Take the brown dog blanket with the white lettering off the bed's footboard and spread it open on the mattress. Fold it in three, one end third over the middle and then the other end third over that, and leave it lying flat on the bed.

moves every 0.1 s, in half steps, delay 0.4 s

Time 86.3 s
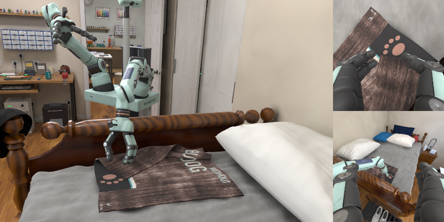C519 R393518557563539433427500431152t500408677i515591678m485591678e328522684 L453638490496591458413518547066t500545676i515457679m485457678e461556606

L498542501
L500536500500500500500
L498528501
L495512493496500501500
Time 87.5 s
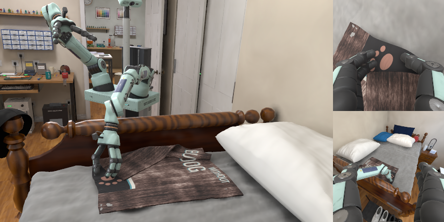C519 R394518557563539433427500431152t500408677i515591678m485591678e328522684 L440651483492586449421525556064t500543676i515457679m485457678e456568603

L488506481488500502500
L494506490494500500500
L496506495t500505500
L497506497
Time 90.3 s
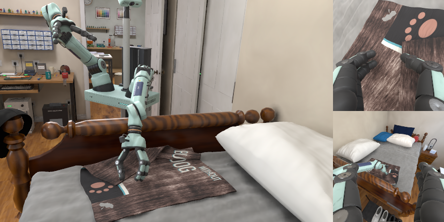C519 R393518557563539433427500431152t500408677i515591678m485591678e329523684 L470650477499581442414529542064t500543676i515457679m485457678e470569603

L476502522513504499500t500504501
L486502514509502501500
L494502507t500505501
L497500503502500499500
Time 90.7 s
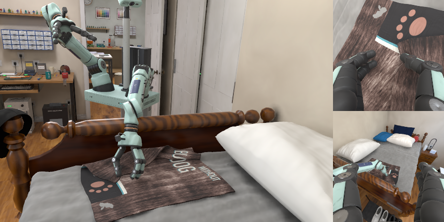C519 R393518557563539433427500431152t500408677i515591678m485591678e329523684 L465650482498586449415525547063t500542676i515457679m485457678e468567603

hold
hold
Lt500504500
L498502501
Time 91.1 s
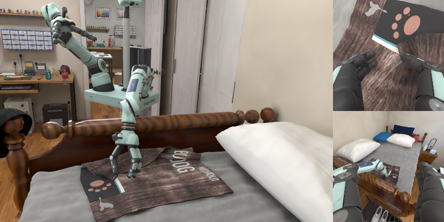C519 R393518557563539433427500431152t500408677i515591678m485591678e329523684 L462650485497589454416522549064t500544677i515457679m485457678e466567603

L492502507
L485500516
L475500529
L465500537500502500500
L462500540504504500500t500505501
L463500538506508500500
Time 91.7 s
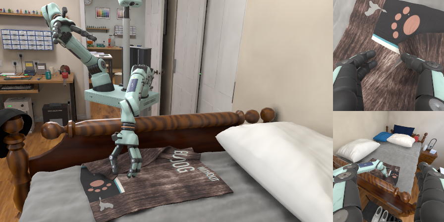C519 R393518557563539433427500431152t500408677i515591678m485591678e329523684 L461650485497589454416523549065t500544676i515457679m485457678e466566603

L465500532513514499500
L463502527517520500500
L464504524519526499500
L464504522518530497500t500503500
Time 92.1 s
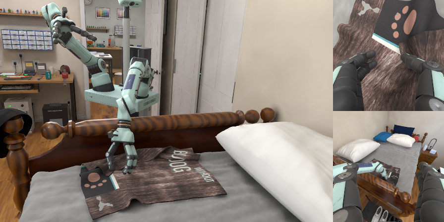C519 R393518557563539433427500431152t500408677i515591678m485591678e329523684 L455650492496589455416522550065t500544676i515457679m485457678e464555606

L465502520515532494500
L469502514512532493500t500502500
L474502510509530495500
L478502510507526495500
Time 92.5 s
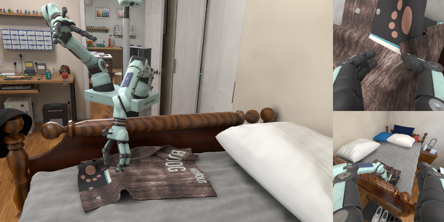C519 R393518557563539433427500431152t500408677i515591678m485591678e329523684 L448651499491593465424517563066t500546677i515457679m485457678e463556606

L484502508505518496500
L489500504503510497500
hold
L498500501500502500500
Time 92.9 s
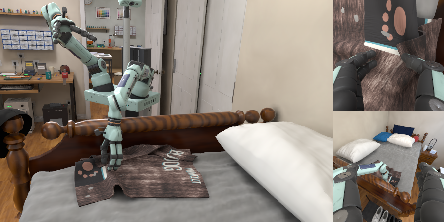C519 R393518557563539433427500431152t500408677i515591678m485591678e329522684 L441651502489596476442513580066t500545677i515457679m485457678e460563604

Lt500502500
hold
hold
L504490499497496499500
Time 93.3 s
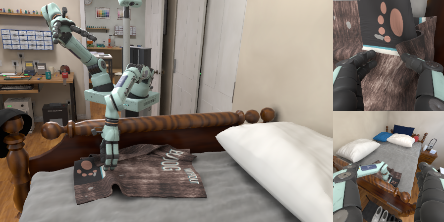C519 R393518557563539433427500431152t500408677i515591678m485591678e329523684 L439651503489597480450512586066t500545677i515457679m485457678e458566604

L509476495497494497500
L515454488492488497500
L526436484490482495500
L544428485490474497500t500499500
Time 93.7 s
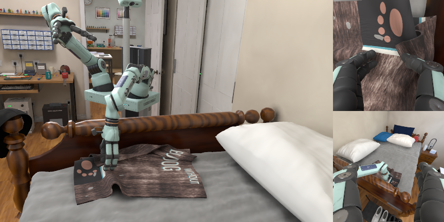C519 R393518557563539433427500431152t500408677i515591678m485591678e329523684 L439651503489597480450512586066t500545676i515457679m485457678e459566604

L558436491491468499500
L571460496496464501500t500498500
L575480501500464504500
L577492505501464508500
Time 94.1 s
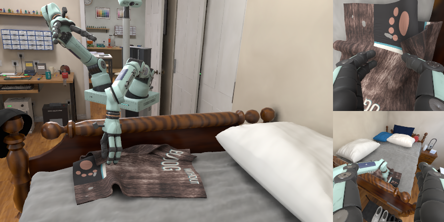C519 R393518557563539433427500431152t500408677i515591678m485591678e329523684 L443641500494596473442518579067t500546677i515457679m485457678e459558605

L577490505501464508500
L578492507503464507500
L577492505503462507500
L578492507503462507500
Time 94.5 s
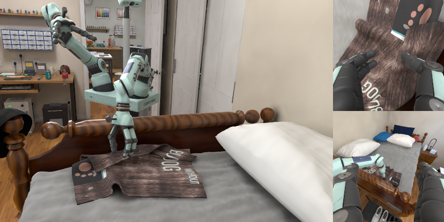C519 R393518557563539433427500431152t500408677i515591678m485591678e329523684 L458633500499595470423519561066t500545677i515457679m485457678e463550608

L577492505501464508500
L577492505499464509500
L574496504498464507500
L571502501497464508500
